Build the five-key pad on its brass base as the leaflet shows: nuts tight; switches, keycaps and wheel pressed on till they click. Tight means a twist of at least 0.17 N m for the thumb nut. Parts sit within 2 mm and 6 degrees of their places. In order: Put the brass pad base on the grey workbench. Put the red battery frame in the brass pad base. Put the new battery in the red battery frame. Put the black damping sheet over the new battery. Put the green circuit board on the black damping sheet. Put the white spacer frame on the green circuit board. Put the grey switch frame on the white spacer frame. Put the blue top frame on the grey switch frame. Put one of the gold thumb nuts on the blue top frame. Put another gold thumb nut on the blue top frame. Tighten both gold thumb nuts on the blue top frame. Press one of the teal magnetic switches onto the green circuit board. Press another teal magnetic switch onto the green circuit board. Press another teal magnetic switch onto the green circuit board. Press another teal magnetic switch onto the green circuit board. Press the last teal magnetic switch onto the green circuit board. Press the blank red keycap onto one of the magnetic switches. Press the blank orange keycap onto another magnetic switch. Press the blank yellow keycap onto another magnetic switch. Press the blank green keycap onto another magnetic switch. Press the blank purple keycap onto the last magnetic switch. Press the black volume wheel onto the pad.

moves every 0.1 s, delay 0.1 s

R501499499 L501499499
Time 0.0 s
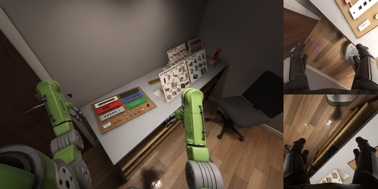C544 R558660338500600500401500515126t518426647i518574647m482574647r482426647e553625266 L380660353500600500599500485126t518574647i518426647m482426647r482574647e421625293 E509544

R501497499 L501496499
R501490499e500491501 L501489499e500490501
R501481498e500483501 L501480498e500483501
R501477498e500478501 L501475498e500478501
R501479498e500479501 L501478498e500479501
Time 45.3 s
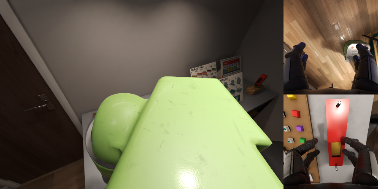C540 R478687333500600500530500404066t518459646i518541646m482541646r482459646e495638261 L382661101500600500508500600126t518574647i518426647m482426647r482574647e438626145 E415540

R463498552
R458498548
R452498540
R445498530
R441498518
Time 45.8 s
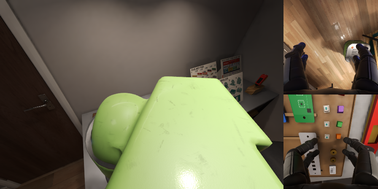C540 R456686358501600498530498404066t518459646i518541646m482541646r482459646e486640290 L382661100500600500508500600126t518574647i518426647m482426647r482574647e439626144 E415540

R438498508
R438498497
R440497485
R458497472
R487498458501500501500
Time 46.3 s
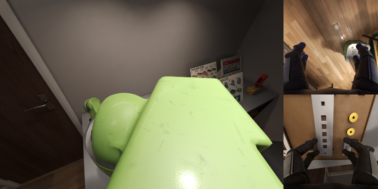C540 R423685360501600499530499404066t518459646i518541646m482541646r482459646e471638303 L382661100500600500508500600126t518574647i518426647m482426647r482574647e439626144 E415540

R507503458
R511509470
R508511485
R503507495
hold
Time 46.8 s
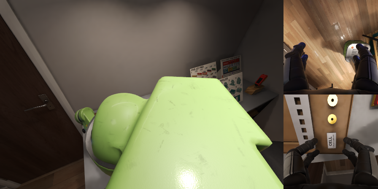C540 R421687344500600501530500404066t518459646i518541646m482541646r482459646e475642293 L382661100500600500508500600126t518574647i518426647m482426647r482574647e439626145 E415540

hold
hold
hold
hold
R502499500
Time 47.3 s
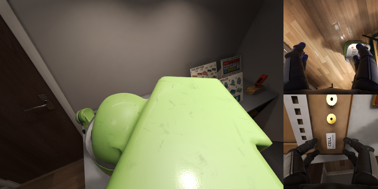C540 R421688344500600500530500404066t518459646i518541646m482541646r482459646e476642292 L382661100500600500508500600126t518574647i518426647m482426647r482574647e439626144 E415540

hold
hold
hold
R500505500t500506500i500494500m500494500r500506500
R500511500500499501500t500511500i500489500m500489500r500511500
R500512500t500512500i500488500m500488500r500512500
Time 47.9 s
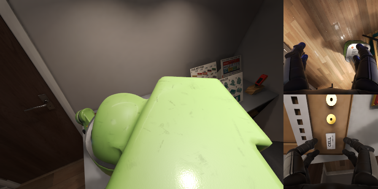C540 R421688343500600500530500404064t518460646i518540646m482540646r482460646e476642292 L382661100500600500508500600126t518574647i518426647m482426647r482574647e439626145 E415540

R500510500500499500500t500503500i500496500m500496500r500504500
Rt500510498i500484497m500484497r500515497
R501502500t500502500i500497500m500497500r500503500
R501504500t500508499i500489498m500489498r500511498
R501508500t500498501i500504501m500504501r500497501
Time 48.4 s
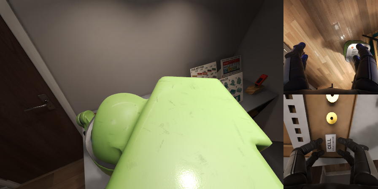C540 R421693343500600500531500405033t518474645i518524645m482524645r482476645e477644292 L382661100500600500508500600126t518574647i518426647m482426647r482574647e439626144 E415540

R501509500r500497501
R501507500
R501503500
hold
Rr500498501
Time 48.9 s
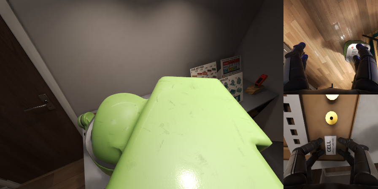C540 R421696343500600500531500405038t518473646i518526646m482526646r482474646e477645292 L382661100500600500508500600126t518574647i518426647m482426647r482574647e439626145 E415540

Ri500502501m500502501
Rr500497501
R501499500
R501497500m500502501
R501496501r500497500
Rm500500499r500500499
Ri500499500m500499500r500501500
R501500500
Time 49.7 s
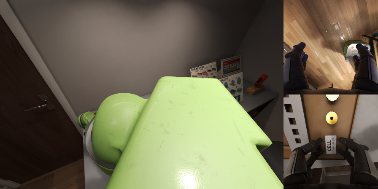C540 R421695343500600500531500405039t518473646i518528647m482528647r482472646e477645292 L382661100500600500508500600126t518574647i518426647m482426647r482574647e439626145 E415540

hold
hold
hold
R500500501
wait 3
Rt500505501i500494500m500493500r500506500
Rt500511501i500489500m500489500r500512500
Rt500502500i500495499m500495499r500505499
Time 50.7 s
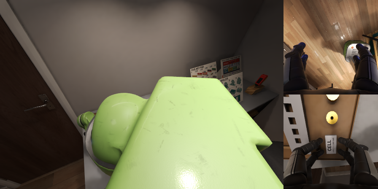C540 R421695343500600500531500405037t518473647i518526647m482526647r482473647e477645292 L382661100500600500508500600126t518574647i518426647m482426647r482574647e439626144 E415540

Rt500507498i500489497m500489497r500511497
Rt500510496i500484494m500483494r500516494
Rt500512495
Rt500505498i500493498m500492497r500508498
Rt500501500i500494498m500493498r500507498
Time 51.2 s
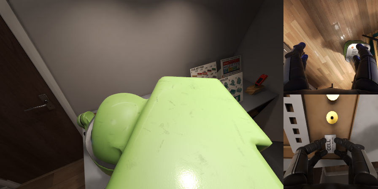C540 R421695344500600500531500405015t518485645i518516645m482516646r482483645e476645292 L382661100500600500508500600126t518574647i518426647m482426647r482574647e439626145 E415540

Rt500502500i500492498m500492498r500509498
Rt500503499i500491497m500490497r500510497
Rt500504499i500490497m500489496r500512496
R501501500t500505498i500488496m500488495r500513495
R501498500t500506498i500487495m500487495r500514495
R502490501t500507497m500486494r500515494
R503479502
R514476508
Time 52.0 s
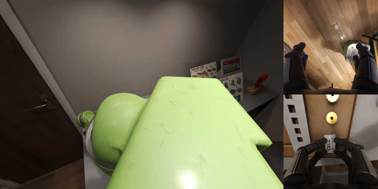C540 R421692343500600500531500405015t518484645i518516645m482516646r482482646e477644292 L382661100500600500508500600126t518574647i518426647m482426647r482574647e439626144 E415540

R532481519500501500500
R547486526500502500500
R555490527500502500500
R558494512500502500500
R556496488
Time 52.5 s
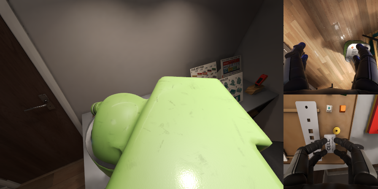C540 R442683354499600500529500404015t518484645i518516646m482516646r482482646e482640292 L382661100500600500508500600126t518574647i518426647m482426647r482574647e439626144 E415540

R551498467
R545499453
R539499449
R535500451499499499500
R528504461
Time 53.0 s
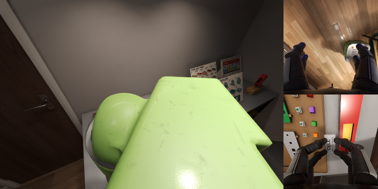C540 R466682334498600501528502404015t518484645i518516646m482516646r482482646e496639268 L382661100500600500508500600126t518574647i518426647m482426647r482574647e439626145 E415540

R519510475e509502471 Le500499500
R511510487
R505506496
R502502499
hold
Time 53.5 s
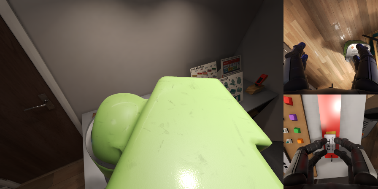C540 R473684324499600500529500404015t518484645i518516646m482516646r482482646e500638253 L382660100500600500508500600126t518574647i518426647m482426647r482574647e439625145 E415540

hold
R501504500
R501509499
R502509500
R501508501
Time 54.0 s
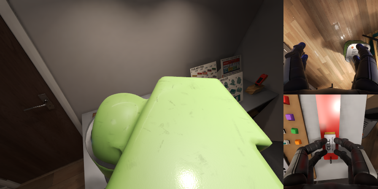C540 R474687323499600500529500404015t518484645i518516646m482516646r482482646e500639253 L382660100500600500508500600126t518574647i518426647m482426647r482574647e439625145 E415540

R501507501
R501507500
R501506501
R501505501
R501503501
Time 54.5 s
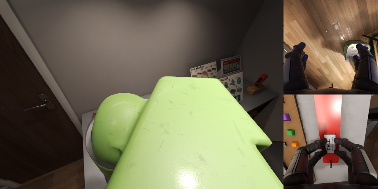C540 R474690323499600500529500404015t518484645i518516646m482516646r482482646e501640252 L382660100500600500508500600126t518574647i518426647m482426647r482574647e439625145 E415540

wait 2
Ri500487495
Rt500503499i500492497m500492497r500510497
Rt500495500i500502499m500502499r500500499
Rt500490502i500510501m500509501r500493501
Rt500489502i500511502m500511501r500492501
Rt500493502i500510502r500492501
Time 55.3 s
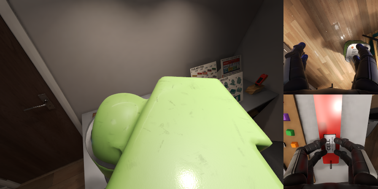C540 R474691323499600500529500404021t518480645i518517645m482517645r482481646e501640252 L382660100500600500508500600126t518574647i518426647m482426647r482574647e439625145 E415540

Rt500497500
Rm500501500
Ri500503500
hold
R501499500i500503500
R501489500
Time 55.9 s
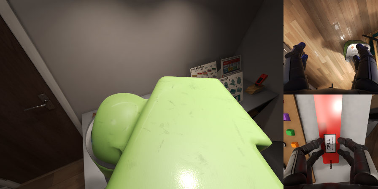C540 R474691323499600500529500404036t518473646i518526646m482526647r482474647e501640252 L382660100500600500508500600126t518574647i518426647m482426647r482574647e439625145 E415540

R501478501i500500501e498498503
R501475501i500499500
R501479501
R501488501
hold
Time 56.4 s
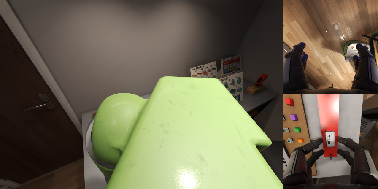C540 R474681323499600500529500404037t518473646i518527647m482526647r482474647e500638253 L382660100500600500508500600126t518574647i518426647m482426647r482574647e439625145 E415540

hold
hold
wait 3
R502501501
hold
R501500501
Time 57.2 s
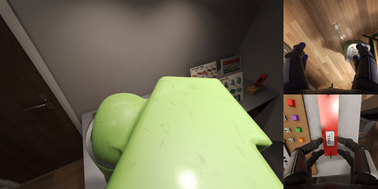C540 R474680323499600500529500404037t518473646i518526646m482526647r482474647e500637254 L382660100500600500508500600126t518574647i518426647m482426647r482574647e439625145 E415540

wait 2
Rt500498501i500502501m500502501r500498501
Rt500487504i500513504m500514504r500487504
Rt500473504i500531503m500531503r500469503
Rt500460500i500540500m500541500r500460500
Rt500466497i500536497m500536497r500464497
Ri500522496m500522496r500478496
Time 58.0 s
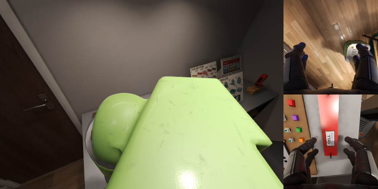C540 R474680323499600500529500404088t518448651i518552651m482552651r482448651e500637254 L382660100500600500508500600126t518574647i518426647m482426647r482574647e439625145 E415540

Rt500491497
hold
hold
hold
R503500515t500511500i500494500m500494500r500506500
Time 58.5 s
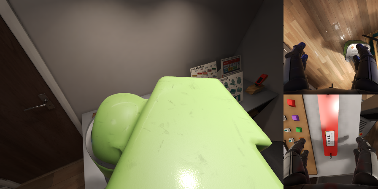C540 R474680323499600500529500404126t518426646i518574647m482574647r482426647e500637254 L382660100500600500508500600126t518574647i518426647m482426647r482574647e439625145 E415540

R506500531t500514501i500489500m500489500r500511500
R508500545i500489500m500489500r500511500
R510500555t500507499i500489499m500490499r500510499
R511500561t500505499i500489499m500490499r500510499
R512500563501501500500t500504500i500489500m500489500r500510500
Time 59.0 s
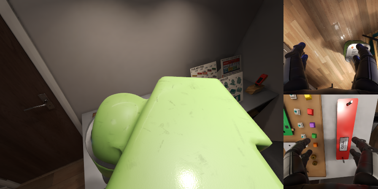C540 R477680341499600499529499404105t518440647i518562647m482562647r482438647e493638270 L382660101500600500508500600126t518574647i518426647m482426647r482574647e439625145 E415540

R512499563t500505500i500488500m500488500r500511500
R511499563t500506500i500487497m500487498r500512499
R511499563t500507500i500488494m500488495r500511496
R511499563t500508500i500488488m500488488r500512490
R511499563502501499500t500508499i500495493m500494493r500506493
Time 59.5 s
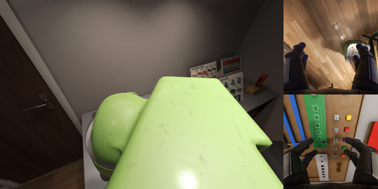C540 R482681374499600498528499404078t518449646i518542644m482543645r482455646e489636301 L382660100500600500508500600126t518574647i518426647m482426647r482574647e439624144 E415540

R511499563t500509495i500496494m500496493r500505493
R511500562t500509492r500503496
R511499561t500505494
R510499558t500505493r500501498
R509500553t500503498i500498499m500497499r500502499
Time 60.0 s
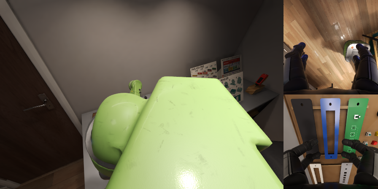C540 R488681408500600498527498404057t518462640i518535635m482535635r482465636e490626333 L382659100500600500508500600126t518574647i518426647m482426647r482574647e439624144 E415540

R507506537503501500500t500504500i500493498m500493498r500506498
R504510521t500501499i500501500m500501500r500499500
R501508509t500500497m500502500r500498500
Ri500504501m500504501
hold
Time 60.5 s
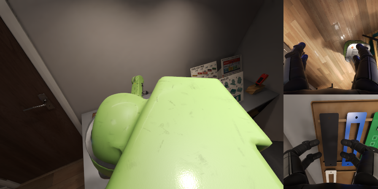C540 R491684425500600499526499404052t518466636i518533634m482533634r482467634e491614349 L382659100500600500508500600126t518574647i518426647m482426647r482574647e439624144 E415540

hold
hold
Rt500501500
hold
R500499498
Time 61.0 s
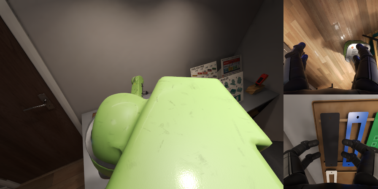C540 R490684426500600500526500404053t518465634i518535634m482535634r482465634e491615349 L382659100500600500508500600126t518574647i518426647m482426647r482574647e439624144 E415540

hold
Rt500499500
hold
R501499499
R500505499e499493500
R497516499
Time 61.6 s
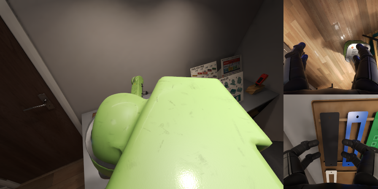C540 R490684425500600500526500404054t518465634i518535634m482535634r482465634e491616348 L382660100500600500508500600126t518574647i518426647m482426647r482574647e439625144 E415540

R495522499
R496523498
R498516500
R499511500
R501507499
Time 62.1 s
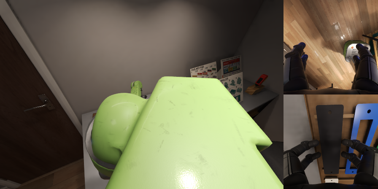C540 R488696425500600500526500404054t518465634i518535634m482535634r482465634e490615350 L382661100500600500508500600126t518574647i518426647m482426647r482574647e439626144 E415540

R501505499
R501503499
hold
hold
Rt500505496m500495496
R501500499t500508498i500489497m500489497r500512497
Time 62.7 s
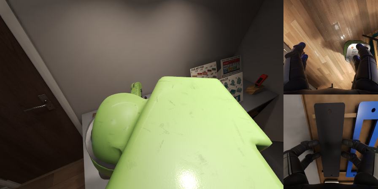C540 R488698425500600500526500404054t518465634i518535634m482535634r482465634e490615350 L382661100500600500508500600126t518574647i518426647m482426647r482574647e439626144 E415540

Rt500515495i500478492m500478493r500523492
R501500499t500514497i500475491m500478494r500525491
Rt500509498i500483495m500484496r500516495
Rt500510497i500483494m500483495r500517494
Rt500512496i500482493m500483494r500518493
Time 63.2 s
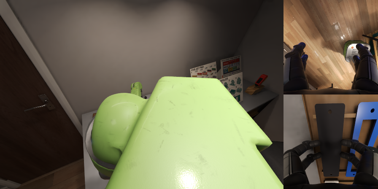C540 R488698426500600501526501404047t518468633i518531633m482531633r482469634e490615351 L382661100500600500508500600126t518574647i518426647m482426647r482574647e439626145 E415540

Rm500482494r500519493
Rt500513495i500481492m500481493r500520492
Rt500514495i500480492m500480493r500521492 L501499500
Ri500479491m500479492r500522491
R501501499t500515494i500478491m500478492r500523490
R501498499t500516494i500477490m500477491
R500492497i500476490r500524489
R500483494t500517493i500475489m500475490r500525488
R500481482
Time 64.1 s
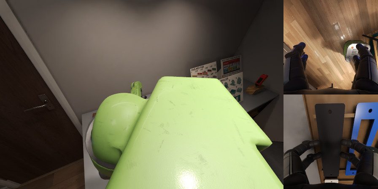C540 R488695424500600500526500404047t518468633i518531633m482531633r482469634e490617349 L382660100500600500508500600126t518574647i518426647m482426647r482574647e439625144 E415540

R499485464t500518493i500474488m500474489r500526488e499534463
R497490448499499500500e499541451
R497493440
R497495437
R496495436498499500500t500495501i500510504m500508503r500490504
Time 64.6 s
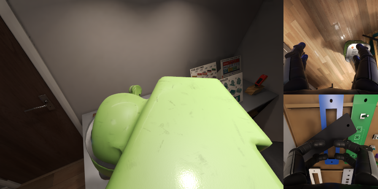C540 R487690401500600502527502404011t518483628i518510624m482511625r482490624e490635327 L382662100500600500508500600126t518574647i518426647m482426647r482574647e439626144 E415540

R496495437t500485504i500522508m500522507r500478508
R497496437498499500500t500486503r500479507
R497496437498499500500m500512502r500488502
R496496437498499500500
R496496439498498500500i500502500
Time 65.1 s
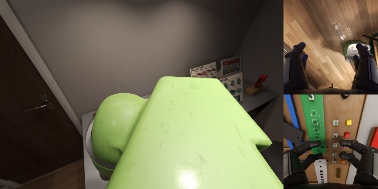C540 R485687367500600502529502404042t518470630i518529631m482529631r482471631e490643295 L382662100500600500508500600126t518574647i518426647m482426647r482574647e439626145 E415540

R497496443
R498497452
R499498465
R500500478
R500501491
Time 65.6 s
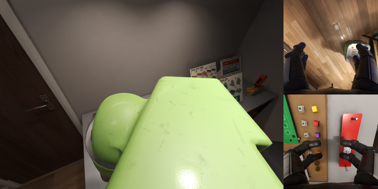C540 R483684342500600501530501405044t518470630i518530631m482530631r482470631e492643270 L382662100500600500508500600126t518574647i518426647m482426647r482574647e439626145 E415540

hold
R501501501
hold
R502500506t500497502i500504503m500505503r500496503
R503499519t500495504i500505504m500505504r500495504
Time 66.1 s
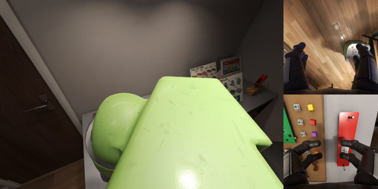C540 R483685341500600500530500405044t518470630i518530631m482530631r482470631e493642267 L382662100500600500508500600126t518574647i518426647m482426647r482574647e439626145 E415540

R504499533
R504499547
R505499556500501500500
R507499560
R507498560501501500500
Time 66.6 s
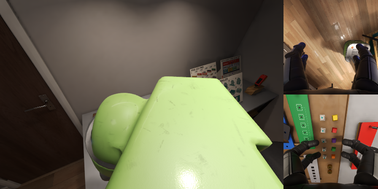C540 R485684363500600499529499404054t518465634i518535635m482535635r482465635e491642287 L382662100500600500508500600126t518574647i518426647m482426647r482574647e439626145 E415540

R506497560
R507498560501501500500
R507498561
R506498561502501500500
R506498560
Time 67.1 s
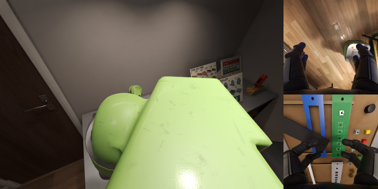C540 R488684396500600498528498404054t518465634i518535635m482535635r482465635e490636319 L382662100500600500508500600126t518574647i518426647m482426647r482574647e439626144 E415540

R506497558502501501500
R506498555
R505501544503501500500
R503507528503501500500
R502509514
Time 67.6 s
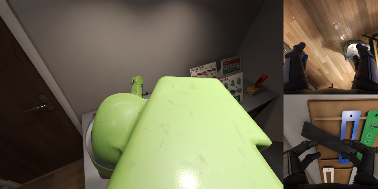C540 R490684423500600498527498404054t518465634i518535635m482535635r482465635e491619346 L382661100500600500508500600126t518574647i518426647m482426647r482574647e439626144 E415540

R501505505
hold
hold
hold
Rt500499501i500502501m500501501r500499501
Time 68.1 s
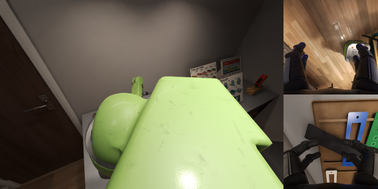C540 R490686426500600499526500404054t518465634i518535635m482535635r482465635e491616349 L382662100500600500508500600126t518574647i518426647m482426647r482574647e439626144 E415540

Rt500491507i500509507m500509507r500491507
Rt500478512i500523512m500523512r500477512
Rt500469511i500531511m500531511r500469511
Rt500472506i500528506m500528506r500472506
Rt500482501i500518501m500517501r500483501
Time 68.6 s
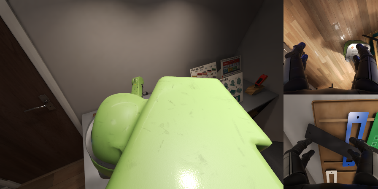C540 R490686426500600500526500404107t518439647i518562647m482561647r482439647e491616349 L382661100500600500508500600126t518574647i518426647m482426647r482574647e439626144 E415540

Rt500492499i500508499m500508499r500492499
hold
hold
R500499499500491500500t500509500i500495500m500495500r500505500
R499499498500481501500t500513500i500489500m500489500r500511500
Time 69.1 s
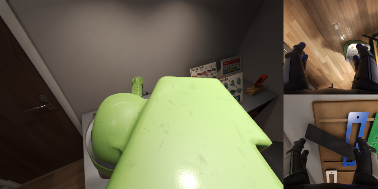C540 R490686426500600500528500404126t518426647i518574647m482574646r482426646e491616349 L382661100500600500508500600126t518574647i518426647m482426647r482574647e439626144 E415540

R498498497499473501500t500512500i500488500m500488500r500512500
R498498497499467501500t500508500i500489500m500489500r500511500
R497498497499463501500t500505500i500489500m500489500r500511500
R497498497499463500500t500504500i500489500m500488500r500511500
R497498497499465500500t500504500i500489500m500489500r500511500
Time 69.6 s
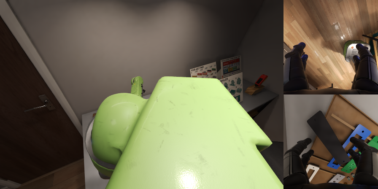C540 R489686425499600498576499435098t518443647i518556647m482556647r482444647e491614350 L382661100500600500508500600126t518574647i518426647m482426647r482574647e439626144 E415540

R498498497499468500500t500506500i500489500m500489500r500511500
R499498498499476500500t500507500i500489500m500489500r500511500
R499498498499484500500t500508500i500496500m500495500r500505500
R500498499t500509500i500496500m500495500r500505500
R501499499500498500500t500509500i500497500m500498500
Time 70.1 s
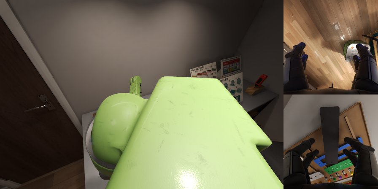C540 R487685424501600496597498476075t518452647i518543647m482542647r482457647e489612350 L382661100500600500508500600126t518574647i518426647m482426647r482574647e439626144 E415540

Rt500500499i500493499m500493499r500507499
Rt500510499i500479497m500480497r500520497
Rt500502500i500499500m500501500r500499500
Rt500503500i500505500m500505500r500495500
R501498499m500511501r500490501
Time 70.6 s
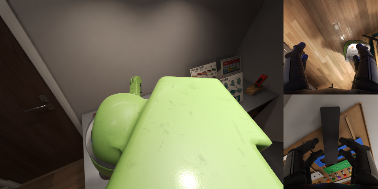C540 R487685424501600496597498477054t518462647i518532646m482532646r482468646e489612350 L382661100500600500508500600126t518574647i518426647m482426647r482574647e439626144 E415540

hold
Ri500502500
hold
hold
R501505498
R501511498
